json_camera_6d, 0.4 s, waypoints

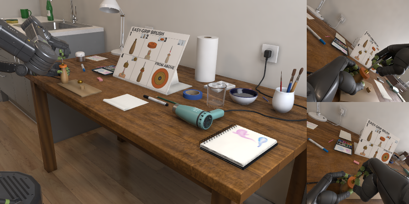R -455 -211 1452, 2 84 54, 91 -23 33, 0, tips 17 36 106, 19 52 107, 6 44 64, -10 43 57, -22 42 52. L -457 -161 1476, 80 30 -51, -59 35 -73, 23, tips 16 -25 124, 21 -61 125, 4 -64 125, -12 -66 121, -28 -61 109. Base. Camera 476, 0 -93 -37
{"right": {"position": [-0.455, -0.211, 1.452], "rotation": [-0.403, -0.484, 0.777, 0.915, -0.232, 0.330], "gripper": 0.000, "thumb": [0.017, 0.036, 0.106], "index": [0.019, 0.052, 0.107], "middle": [0.006, 0.044, 0.064], "ring": [-0.010, 0.043, 0.057], "little": [-0.022, 0.042, 0.052]}, "left": {"position": [-0.457, -0.161, 1.476], "rotation": [0.043, -0.887, -0.460, -0.595, 0.347, -0.725], "gripper": 0.023, "thumb": [0.016, -0.025, 0.124], "index": [0.021, -0.061, 0.125], "middle": [0.004, -0.064, 0.125], "ring": [-0.012, -0.066, 0.121], "little": [-0.028, -0.061, 0.109]}, "base": [0.000, 0.000, 0.000]}

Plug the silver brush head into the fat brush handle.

{"right": {"position": [-0.454, -0.207, 1.453], "rotation": [-0.403, -0.484, 0.777, 0.915, -0.232, 0.330], "gripper": 0.000, "thumb": [0.018, 0.039, 0.105], "index": [0.020, 0.049, 0.105], "middle": [0.006, 0.044, 0.065], "ring": [-0.011, 0.043, 0.057], "little": [-0.022, 0.042, 0.052]}, "left": {"position": [-0.457, -0.161, 1.475], "rotation": [0.043, -0.887, -0.460, -0.595, 0.347, -0.725], "gripper": 0.008, "thumb": [0.016, -0.034, 0.122], "index": [0.021, -0.057, 0.124], "middle": [0.004, -0.059, 0.123], "ring": [-0.012, -0.066, 0.121], "little": [-0.028, -0.061, 0.109]}, "base": [0.000, 0.000, 0.000]}
